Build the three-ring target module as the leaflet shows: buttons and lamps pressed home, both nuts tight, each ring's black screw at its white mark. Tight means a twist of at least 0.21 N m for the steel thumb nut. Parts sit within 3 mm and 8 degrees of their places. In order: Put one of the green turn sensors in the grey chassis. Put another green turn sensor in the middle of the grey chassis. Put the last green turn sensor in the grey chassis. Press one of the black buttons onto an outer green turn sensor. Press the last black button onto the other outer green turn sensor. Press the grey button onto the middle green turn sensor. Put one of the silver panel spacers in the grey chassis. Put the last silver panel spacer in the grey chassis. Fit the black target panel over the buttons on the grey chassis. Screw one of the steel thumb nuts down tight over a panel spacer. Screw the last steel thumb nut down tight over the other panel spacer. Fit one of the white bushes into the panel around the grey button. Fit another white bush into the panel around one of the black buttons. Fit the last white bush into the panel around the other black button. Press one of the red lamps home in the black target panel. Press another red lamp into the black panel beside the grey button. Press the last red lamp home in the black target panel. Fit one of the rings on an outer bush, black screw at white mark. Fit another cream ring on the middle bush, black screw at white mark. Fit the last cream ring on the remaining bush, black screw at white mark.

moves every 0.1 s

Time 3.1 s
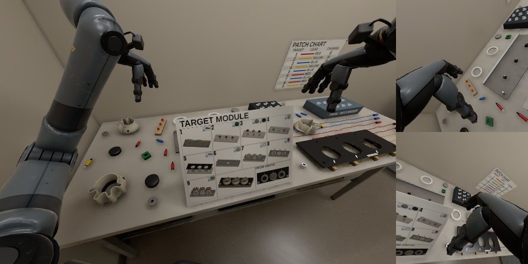C540 R583545337498600503519498598096t517487622i529606624m506607625r482607621e619558257 L452548360502600499486499401096t517513622i529394623m506393625r482393621e402572303 E509540

hold
R500499500 L500499500
R500496500e500496500 L500496500e500496500
R500491500e500491500 L500492500e500491500
R500487500e500487500 L500487499e500487500
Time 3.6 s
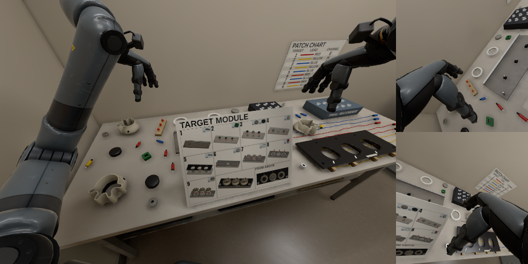C540 R583544337498600503519498598096t517487622i529606624m506607625r482607621e619557257 L452548360502600499486499401096t517513622i529394623m506393625r482393621e402572303 E509540

R500484499e500484500 L500484499e500484500
R500480499e500481500 L500480500e500481500
R500477500e500479501 L500477500e501478501
R499474500e499477502 L500474500e501476502
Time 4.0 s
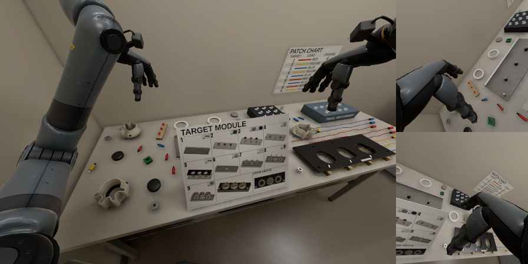C540 R583544337498600503519498598096t517487622i529606624m506607625r482607621e619557257 L452547360502600499486499401096t517513622i529394623m506393625r482393621e402571303 E509540

R499478500e499479501 L500478500e501479501
R500481500e500481500 L500480500e500480500
R501480500e500480500 L500480500e500480500
R501479500e500480500 L500479500e500480500
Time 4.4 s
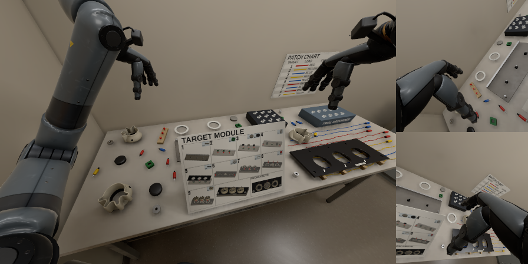C540 R583543337498600503519498598096t517487622i529606624m506607625r482607621e619557258 L452546360502600499486499401096t517513622i529394623m506393625r482393621e402571303 E509540

R500479499e500480500 L500479499e500480500
R500481499e500481499 L500481499e499481499
R500480500e500480499 L499480500e500480500
R500480500e500480500 L499480500e500480500
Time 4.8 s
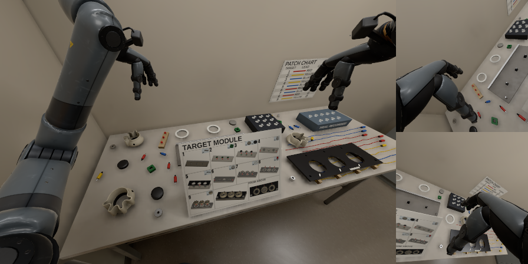C540 R583543337498600503519498598096t517487622i529606624m506607625r482607621e619556258 L452546360502600499486499401096t517513622i529394623m506393625r482393621e402570303 E509540

R500481500e500481500 L500481500e500481500
R500482500e500481500 L500482500e500481500
R500481500e500481500 L500481500e500481500
R500481500e500481500 L500481500e500481500
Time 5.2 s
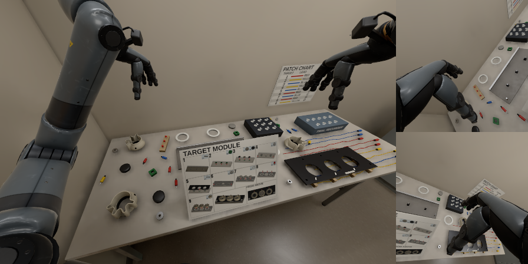C540 R583543337498600503519498598096t517487622i529606624m506607625r482607621e619557258 L452546360502600499486499401096t517513622i529394623m506393625r482393621e402571303 E509540

R500481500e500481500 L500481500e500481500
R500481500e500481500 L500481500e500481500
R500481500e500481500 L500481500e500481500
R500482499e500482499 L500482499e500482500
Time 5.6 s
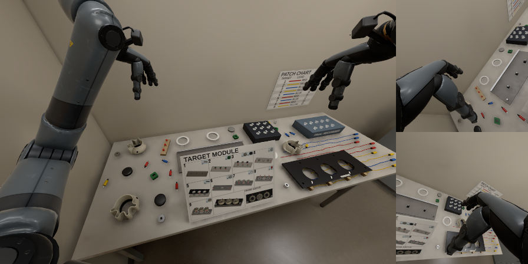C540 R583543337498600503519498598096t517487622i529606624m506607625r482607621e619557258 L452546360502600499486499401096t517513622i529394623m506393625r482393621e402571303 E509540

R500482499e500482500 L500482499e500482500
R500482500e500482500 L500482500e500482500
R499481500e500481500 L500481500e500481500
R500481500e500481500 L500481500e500481500
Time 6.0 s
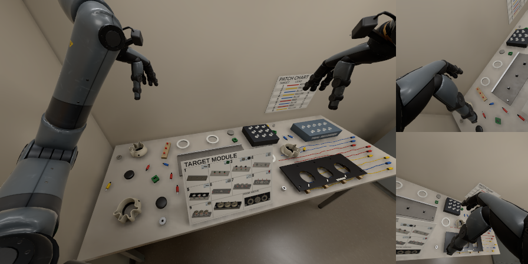C540 R583543337498600503519498598096t517487622i529606624m506607625r482607621e619555258 L452546360502600499486499401096t517513622i529394623m506393625r482393621e402570303 E509540

R500482500e500482500 L500482500e500482499
R500480500e500480500 L500480500e500480500
R500480500e500480500 L500480499e500480500
R500480500e500480500 L500480499e500480500
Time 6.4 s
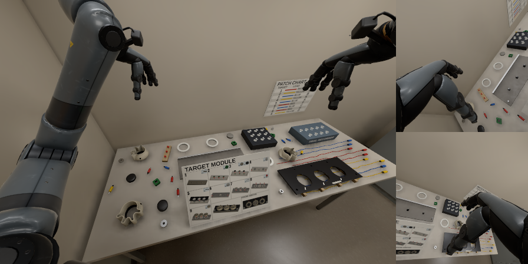C540 R583543337498600503519498598096t517487622i529606624m506607625r482607621e619557258 L452546360502600499486499401096t517513622i529394623m506393625r482393621e402571303 E509540

R500481499e500481499 L500480500e500480500
R500480499e500480500 L500480500e500480500
R500481500e500480499 L500481500e500481499
R500484500e501481498 L500484500e498483498
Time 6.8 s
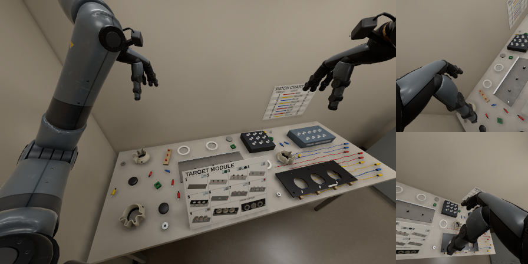C540 R583543337498600503519498598096t517487622i529606624m506607625r482607621e619557257 L452547360502600499486499401096t517513622i529394623m506393625r482393621e402571303 E509540

R500489500e501487498 L500489500e498487498
R500493500e500492499 L500493500e500493499
R499496500
L500499500
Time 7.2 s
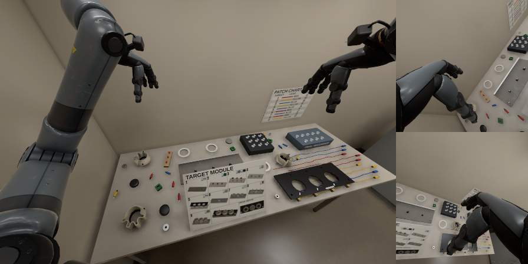C540 R583545337498600503519498598096t517487622i529606624m506607625r482607621e619558257 L452549360502600499486499401096t517513622i529394623m506393625r482393621e402573303 E509540

hold
hold
hold
E499500
E483503
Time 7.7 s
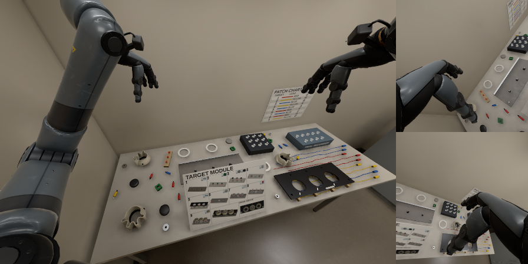C540 R582545337498600503519498598096t517487622i529606624m506607625r482607621e619558257 L452548360502600499486499401096t517513622i529394623m506393625r482393621e402572303 E509540

E455507
E422513
E399517
E393518
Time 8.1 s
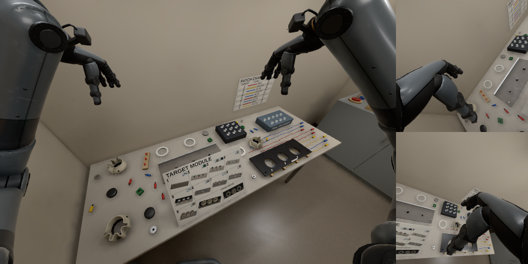C543 R549544357497600502491498600096t517487622i529606624m506607625r482607621e606557289 L417547343503600499513499401096t517513622i529394623m506393625r482393621e385571274 E493543

E409515
E441509
hold
hold
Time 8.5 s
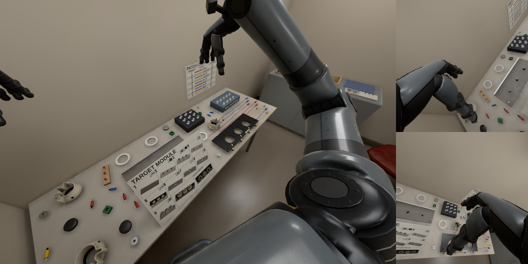C546 R507543367497600501461498592096t517487622i529606624m506607625r482607621e582556321 L385546313503600500543499410096t517513622i529394623m506393625r482393621e376570238 E475546

hold
hold
hold
hold
R500504500500496500500e504500497
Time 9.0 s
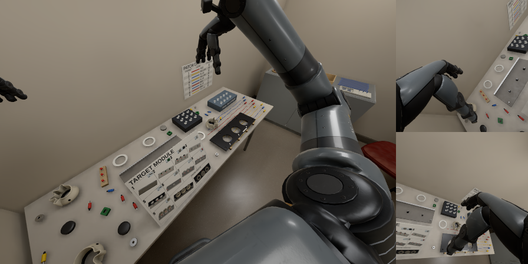C546 R505543367497600501459498591096t517487622i529606624m506607625r482607621e580556322 L384546312503600500544499410096t517513622i529394623m506393625r482393621e376570236 E474546

R499508499500492500500e509500494 Le500500500
R499513497500489500500e513501491
R499516496500485500500
R498516496500483500500
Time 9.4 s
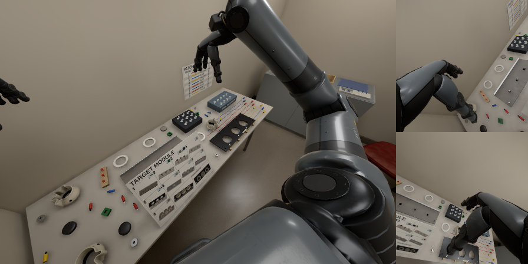C546 R504550366497600501444497583096t517487622i529606623m506607625r482607621e585559319 L384548312503600501544499410096t517513622i529394623m506393625r482393621e376571235 E474546

R498519496500484500500
R497518497500484500500
R497518496499483500500
R498518496499483500500
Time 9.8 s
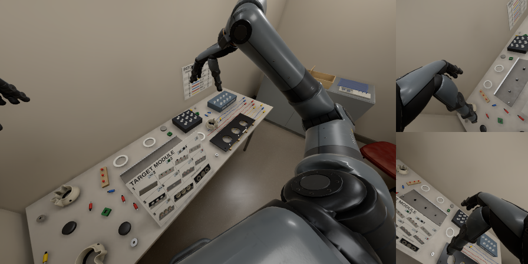C546 R504559364497600500423498563096t517487622i529606623m506607625r482607621e587565317 L384548312503600500544499410096t517513622i529394623m506393625r482393621e376572235 E474546

R500518497500484500500
R499518497500484501500
R499518496500484500500
R498518496500484500500
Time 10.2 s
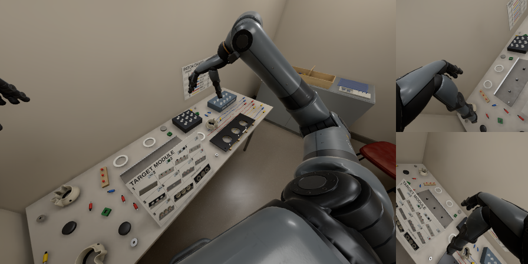C546 R504566362497600499411498545096t517487622i529606623m506607625r482607621e587571315 L384548312503600500544499410096t517513622i529394623m506393625r482393621e376572235 E474546

R498518497500483500500
R498518497500483500500
R498518496499484500500
R498519496499484500500
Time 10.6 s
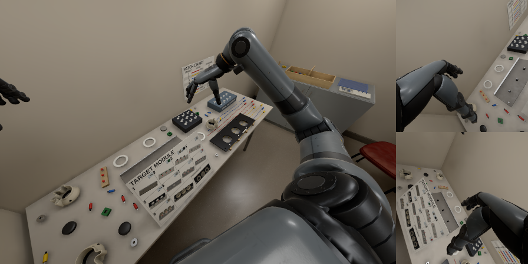C546 R503575361497600498402497518096t517487622i529606623m506607625r482607621e586576314 L384548312503600500544499410096t517513622i529394623m506393625r482393621e376572235 E474546

R499518496500484500500
R499516497500486500500
R499513497500488500500
R499509498500491500500
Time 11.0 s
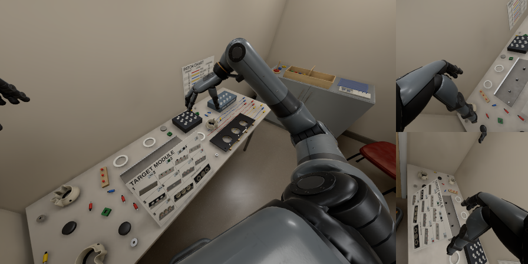C546 R503582359497600497400497497096t517487622i529606623m506607625r482607621e584579314 L384548312503600500544499410096t517513622i529394623m506393625r482393621e376572235 E474546

R500506499500494500500
hold
hold
hold
B500500498
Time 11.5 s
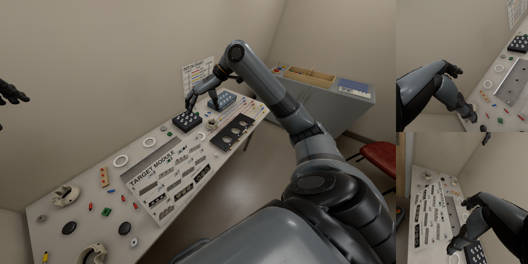C546 R503583359497600497400497493096t517487622i529606623m506607625r482607621e583580315 L384548312503600500544499410096t517513622i529394623m506393625r482393621e376572235 E474546

B500500490
B500500479
L502500501 B500500466
R503500501 B500500457
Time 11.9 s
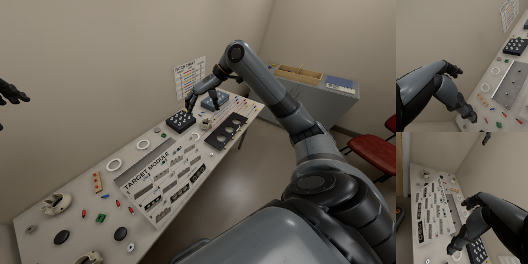C546 R503583359498600497400497493096t517487622i529606623m506607625r482607621e582580316 L385548312503600501544499410096t517513622i529394623m506393625r482393621e376572234 E474546

R503500501500500500500 B500500448
R503500500 L502499501 B500500441
B500500434
B500500429
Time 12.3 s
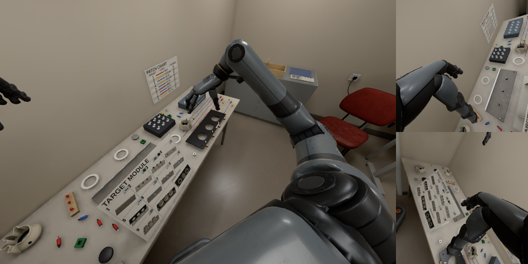C546 R503583359498600497400498493096t517487622i529606623m506607625r482607621e581580317 L385548312503600500544499410096t517513622i529394623m506393625r482393621e376571232 E474546

L501500500 B500500425
B500500423
B500500421
B500500422
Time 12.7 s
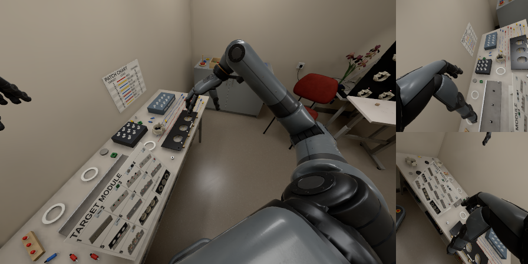C546 R503583359498600497400497493096t517487622i529606623m506607625r482607621e581580317 L385548312503600500544499410096t517513622i529394623m506393625r482393621e376571232 E474546

B500500423
R500500499 B500500427
B500500433
B500500441
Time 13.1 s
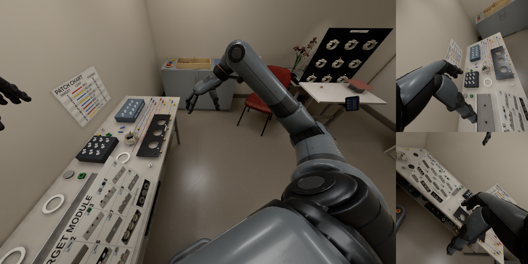C546 R503583359497600497400497493096t517487622i529606623m506607625r482607621e581580316 L385548312503600500544499410096t517513622i529394623m506393625r482393621e376571233 E474546

B500500449
L499500498 B500500457
R498499499 L498500498 B500500466
B500500477
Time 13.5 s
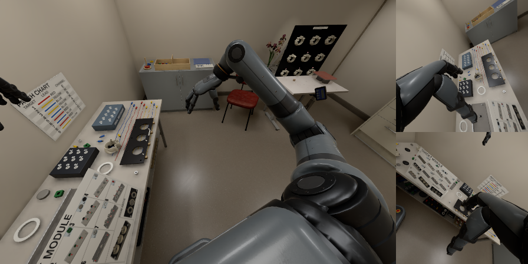C546 R503583359497600497400497493096t517487622i529606623m506607625r482607621e582580315 L385548312503600500544499410096t517513622i529394623m506393625r482393621e376571234 E474546

B500500489
R498500499 L498500498 B503500498
B512500501
B525500501
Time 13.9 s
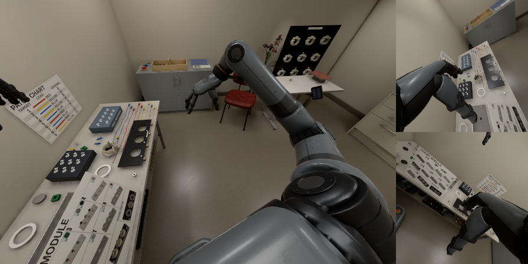C545 R503583360497600498400497493096t517487622i529606623m506607625r482607621e583580315 L384548312502600501544500410096t517513622i529394623m506393625r482393621e376572236 E474546

B537500500
B546500500
B553500500
B556500500
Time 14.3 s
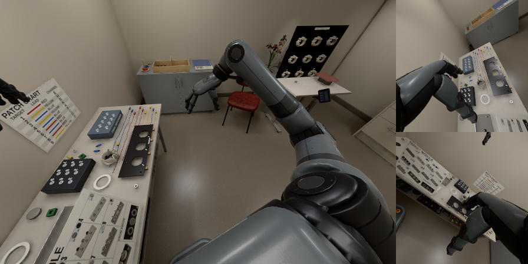C546 R503583359498600497400497493096t517487622i529606623m506607625r482607621e585580311 L384548311503600500544499410096t517513622i529394623m506393625r482393621e377572232 E474546

B555500500
B551500501
B544500501
B535500500
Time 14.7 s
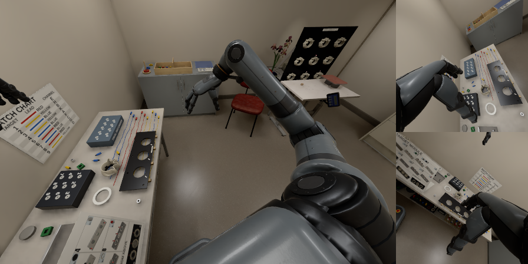C546 R503583359498600497400498493096t517487622i529606623m506607625r482607621e585580312 L385549311503600500544499410096t517513622i529394623m506393625r482393621e377571233 E474546

B523500500
B510500500
B503500504
B502500510
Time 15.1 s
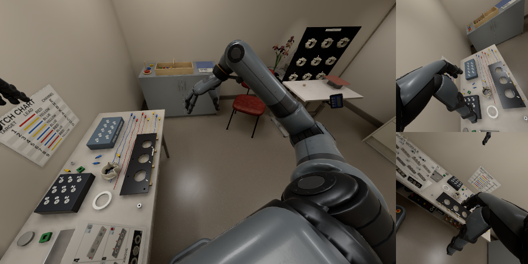C546 R503583359498600497400498493096t517487622i529606623m506607625r482607621e584580314 L384548311503600500544499410096t517513622i529394623m506393625r482393621e376571234 E474546

B504500520
R497501502 B507500529
B510500537
L496502503 B512501544
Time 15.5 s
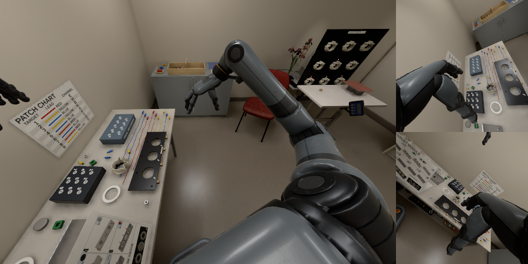C546 R503583359497600497400497493096t517487622i529606623m506607625r482607621e583580315 L384548312503600500544499410096t517513622i529394623m506393625r482393621e376572235 E474546

R498500500 B513501551
L499499496 B515501556
B517501561
B518501567
